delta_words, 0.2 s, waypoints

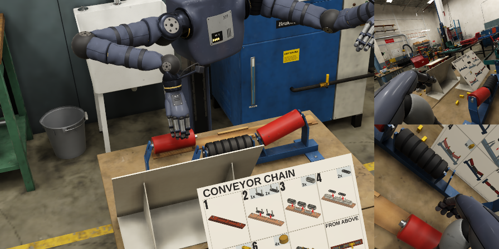R -88 965 1533, -8 95 29, 25 31 -92, 82, tips 15 -2 124, 21 95 125, 4 95 126, -13 96 122, -28 96 107. L 522 743 1606, -56 78 -29, 28 50 82, 96, tips 15 12 123, 21 -106 124, 4 -106 125, -13 -107 122, -28 -104 102. Camera 1079, -4 53 85, 100 7 0

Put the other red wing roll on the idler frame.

R left 19 down 7 near 2 tipaway 0 open 1t500500500i500500500m500500500r500500499l500501500 L right 0
